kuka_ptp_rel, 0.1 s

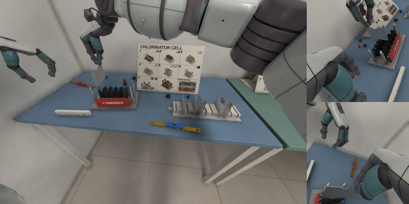R joints 141 -9 -85 72 106 -53 -2, 631 472 241, -1 13 -99, 11 99 12, 0, tips 20 51 152, 25 65 154, 9 56 79. L joints 22 66 62 110 88 -104 -12, 470 661 204, 0 0 -100, -97 26 0, 50, tips 22 -23 153, 30 -93 154, 6 -93 154. Torso joints 275. Camera 258 32 413, 71 28 -65, 37 -93 0

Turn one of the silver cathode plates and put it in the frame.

R: PTP_REL {A1 0.18, A2 -2.22, A3 0.25, A4 -4.37, A5 4.38, A6 -1.80, A7 -7.03}
L: PTP_REL {A1 0.26, A2 0.57, A3 0.05, A4 -0.48, A5 0.33, A6 -0.04, A7 0.10}
L: GRIP(50.2)
SET_torso({t1 -5.9})
